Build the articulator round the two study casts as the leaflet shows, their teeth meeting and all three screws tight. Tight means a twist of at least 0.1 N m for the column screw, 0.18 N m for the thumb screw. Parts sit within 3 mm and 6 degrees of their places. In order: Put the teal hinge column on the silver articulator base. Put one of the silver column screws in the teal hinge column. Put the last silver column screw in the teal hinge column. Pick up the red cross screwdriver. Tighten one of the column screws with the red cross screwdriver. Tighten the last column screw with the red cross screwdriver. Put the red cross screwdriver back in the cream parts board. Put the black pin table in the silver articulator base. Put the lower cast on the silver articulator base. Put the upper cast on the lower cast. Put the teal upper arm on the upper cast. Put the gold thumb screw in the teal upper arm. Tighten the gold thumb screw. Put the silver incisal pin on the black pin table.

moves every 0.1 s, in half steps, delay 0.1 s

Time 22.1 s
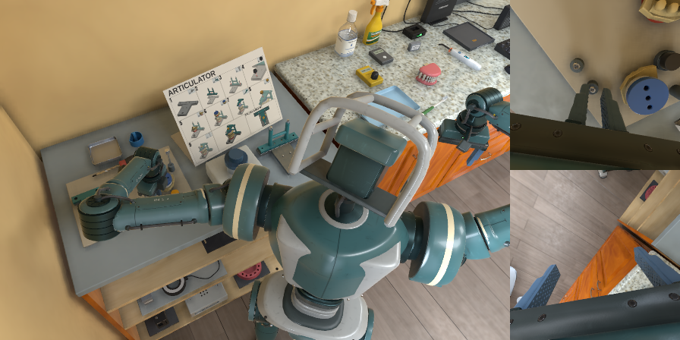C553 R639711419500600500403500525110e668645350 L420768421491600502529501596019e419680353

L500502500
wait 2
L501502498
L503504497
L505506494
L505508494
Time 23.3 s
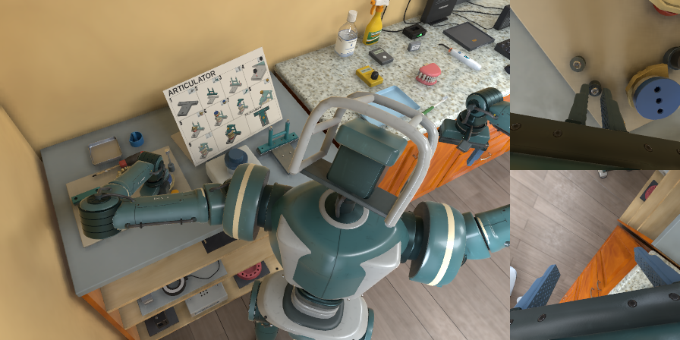C553 R639711419500600500403500525110e668645350 L421773420491600502529501596019e418680354

L500510500
L500500500
hold
hold
hold
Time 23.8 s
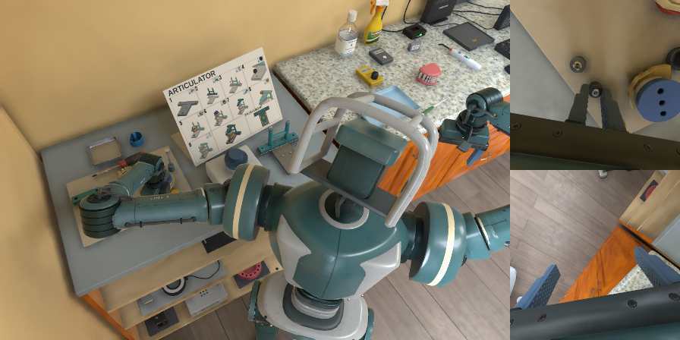C553 R639711419500600500403500525110e668645350 L421773420491600502529500596019e418680354

hold
hold
L500500500500500500481
hold
L500500500
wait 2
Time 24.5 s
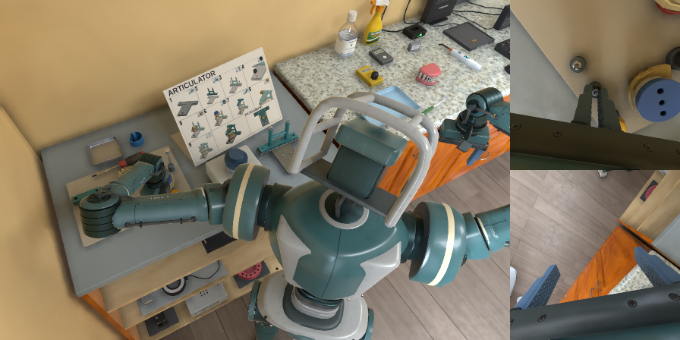C553 R640711419500600500403500525110e668645350 L421773420491600502529500596010e418680354

L500486500
L502468499
L505440503
L508416506
L529414529498520501500e500502500
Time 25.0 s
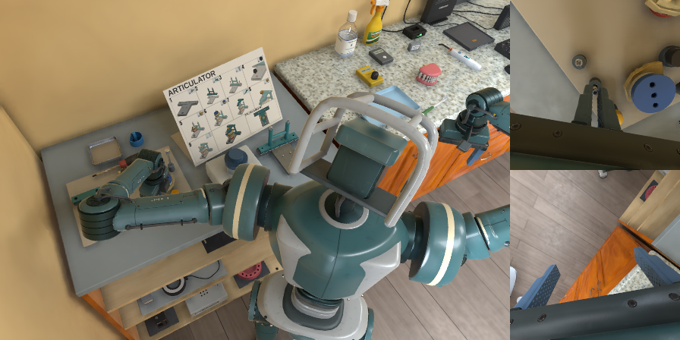C553 R639711419500600500403500525110e668645350 L421764420490600503529500596009e420678350

L554430557498548499500
L574460583499564498500
L583484593500568500500
L592496596500570500500
L596500595500570500500
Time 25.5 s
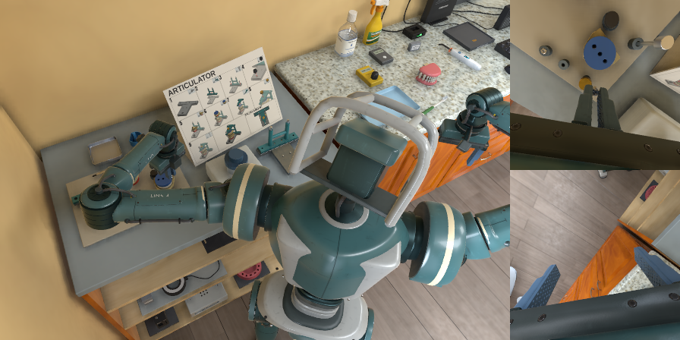C553 R639711419500600500403500525110e668645350 L437752438493600506569501572009e416682369

L598502588499572498500
L599502582501572498500
L605500574502572499500
L609500568502572499500
L613500561500572500500
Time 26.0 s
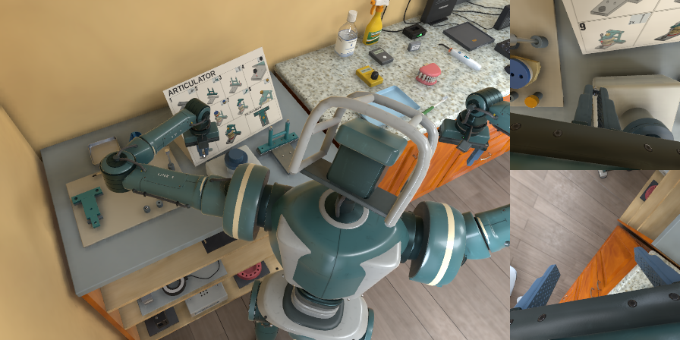C553 R639711419500600500403500525110e668645350 L464752461498600508599501515009e421691399

L616500556500572500500e552524600
L620502549502572499500
L620504547501568498500
L617514545499568498500
L611522547499570498500
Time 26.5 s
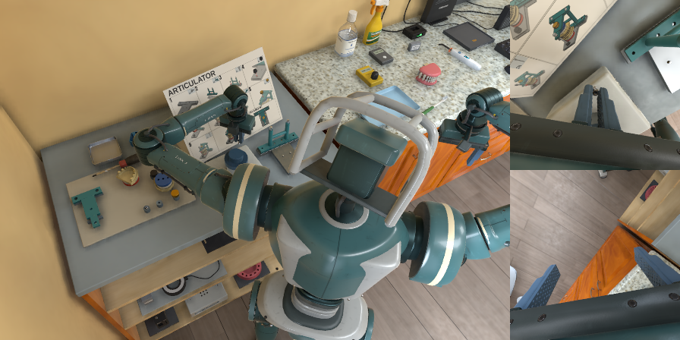C553 R639711419500600500403500525110e668645350 L494753475504600507588500452009e438698424

L581544535502552499500
L547566520502528499500
L519566507
L505550503
L500528500
